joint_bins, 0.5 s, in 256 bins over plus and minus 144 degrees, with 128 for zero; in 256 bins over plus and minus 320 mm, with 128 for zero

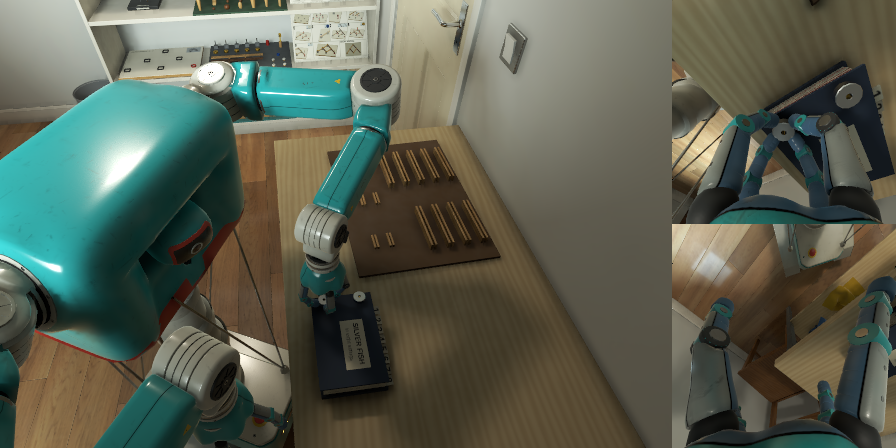R joints 67 68 -54 137 93 -96 54, 320 -240 899, -1 -2 -100, 88 48 -2, 126, tips 0 -72 123, 95 0 110, 0 72 123, -95 0 110. L joints 93 34 -90 114 88 -73 -43, 352 56 822, 0 0 -100, 77 63 0, 19, tips 0 16 122, 16 0 123, 0 -16 122, -16 0 123. Torso joints 365. Base. Camera 526 -369 1549, -22 64 -74, 94 33 0

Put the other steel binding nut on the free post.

127 128 128 128 127 128 128 255 128 128 128 128 128 128 128 128 128 128 128 128 128 128 126 128 128 130 71 9 128 128 128 128 128 128 128 128 128 128 128 128 130 128 128 128
